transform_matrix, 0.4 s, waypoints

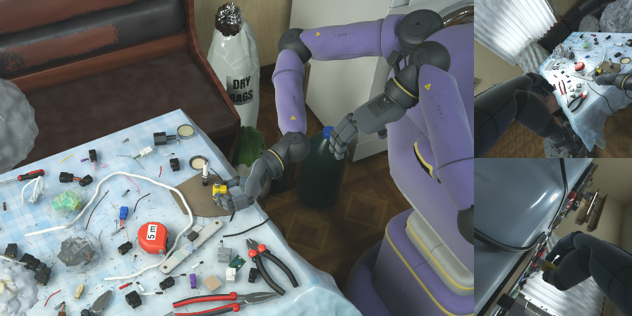R 657 -196 49, 89 -41 -20, 42 91 0, 13, tips 17 26 105, 26 55 107, 7 55 107. L 468 3 328, 0 0 -100, -100 0 0, 83, tips 17 11 104, 26 -92 107, 7 -92 107. Camera 1133 733 1315, -33 -59 -74, -90 44 4
right matrix: -0.184 0.420 0.889 0.657 0.083 0.907 -0.412 -0.196 -0.979 -0.002 -0.201 0.049; gripper: 0.013; thumb: 0.017 0.026 0.105; index: 0.026 0.055 0.107; middle: 0.007 0.055 0.107
left matrix: 0.000 -1.000 -0.003 0.468 -1.000 0.000 0.002 0.003 -0.002 0.003 -1.000 0.328; gripper: 0.083; thumb: 0.017 0.011 0.104; index: 0.026 -0.092 0.107; middle: 0.007 -0.092 0.107

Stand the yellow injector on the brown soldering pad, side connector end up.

right matrix: -0.185 0.420 0.888 0.658 0.083 0.907 -0.412 -0.196 -0.979 -0.003 -0.203 0.040; gripper: 0.000; thumb: 0.020 0.049 0.096; index: 0.026 0.037 0.099; middle: 0.007 0.045 0.103
left matrix: 0.000 -1.000 -0.002 0.468 -1.000 0.000 0.001 0.003 -0.001 0.002 -1.000 0.328
